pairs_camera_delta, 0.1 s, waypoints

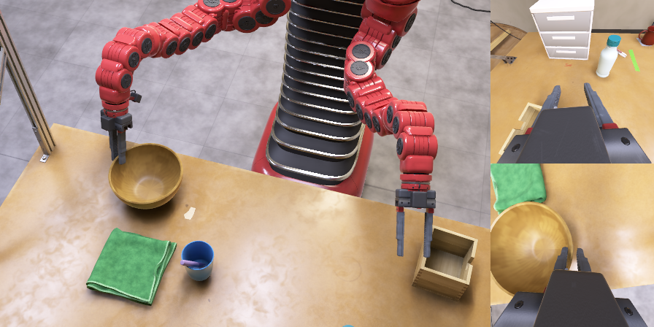R -347 -15 1657, -5 87 49, -81 -32 49, 18. L 375 196 1351, -4 100 -3, -100 -4 3, 47. Camera 1409, 0 -59 -81

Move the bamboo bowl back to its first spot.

R: position x=+0 y=+1 z=+1 rotation rx=+0.0 ry=+0.2 rz=-0.3 grip=+18 | L: position x=+1 y=+1 z=+0 rotation rx=+0.2 ry=+0.3 rz=+0.0
